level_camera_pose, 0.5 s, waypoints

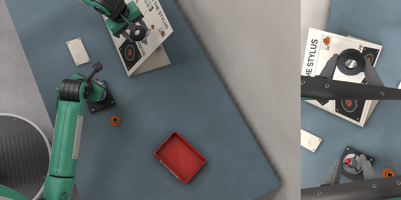R -67 1110 510, 28 82 50, 87 0 -49, 40. L 67 986 657, 50 86 4, -77 47 -43, 54. Camera 1232, 10 92 38, 99 -11 0
R483778377528582550587500451040 L517747414550586504423547457054

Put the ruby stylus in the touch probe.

R480768371528582550588500452040 L517747414550586504423547457046
